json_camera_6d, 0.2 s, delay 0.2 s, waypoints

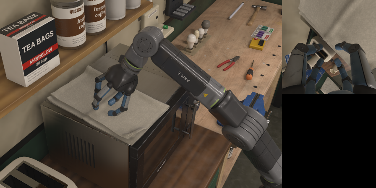R -112 30 1122, -53 69 50, 64 71 -30, 52, tips 0 -34 147, 34 0 147, 0 34 147, -34 0 147. Camera 1093, 3 -78 -62
{"arm": {"position": [-0.112, 0.030, 1.122], "rotation": [0.559, -0.166, 0.812, 0.640, 0.709, -0.296], "gripper": 0.052, "thumb": [0.000, -0.034, 0.147], "index": [0.034, 0.000, 0.147], "middle": [0.000, 0.034, 0.147], "ring": [-0.034, 0.000, 0.147]}}

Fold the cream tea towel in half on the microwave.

{"arm": {"position": [-0.108, 0.030, 1.122], "rotation": [0.537, -0.180, 0.824, 0.661, 0.697, -0.278], "gripper": 0.051, "thumb": [0.000, -0.033, 0.147], "index": [0.034, 0.000, 0.147], "middle": [0.000, 0.034, 0.147], "ring": [-0.034, 0.000, 0.147]}}
